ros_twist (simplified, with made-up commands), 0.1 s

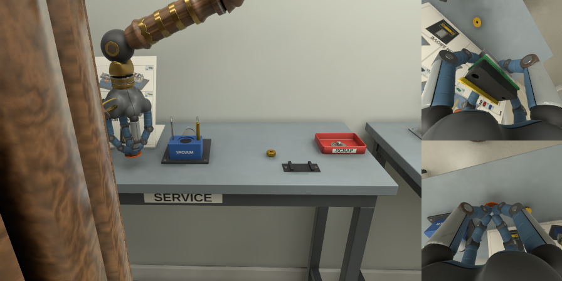R 615 -62 56, 0 0 -100, 90 43 0, 7, tips 0 -13 177, 14 -1 177, 0 13 178, -14 0 177. L 720 132 165, 0 0 -100, -99 14 0, 38, tips 0 32 176, 51 1 178, 0 -26 173, -52 2 177. Base. Camera -231 -221 465, 90 -7 -43, -9 -100 -2

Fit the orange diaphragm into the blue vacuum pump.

right_twist: {linear: {x: 0.009, y: -0.067, z: 0.209}, angular: {x: 0.01, y: -0.01, z: -0.04}}
right_gripper: {position: 0.000}
right_thumb: {thumb_x: 0.000, thumb_y: 0.000, thumb_z: 0.000}
right_index: {index_x: 0.000, index_y: 0.000, index_z: 0.000}
right_middle: {middle_x: 0.000, middle_y: 0.000, middle_z: 0.000}
right_ring: {ring_x: 0.000, ring_y: 0.000, ring_z: 0.000}
left_twist: {linear: {x: 0.000, y: 0.000, z: 0.000}, angular: {x: 0.00, y: 0.00, z: 0.00}}
left_gripper: {position: 0.023}
left_thumb: {thumb_x: 0.000, thumb_y: 0.000, thumb_z: 0.000}
left_index: {index_x: 0.000, index_y: 0.000, index_z: 0.000}
left_middle: {middle_x: 0.000, middle_y: 0.000, middle_z: 0.000}
left_ring: {ring_x: 0.000, ring_y: 0.000, ring_z: 0.000}
cmd_vel: {linear: {x: 0.000, y: 0.000}, angular: {z: 0.00}}
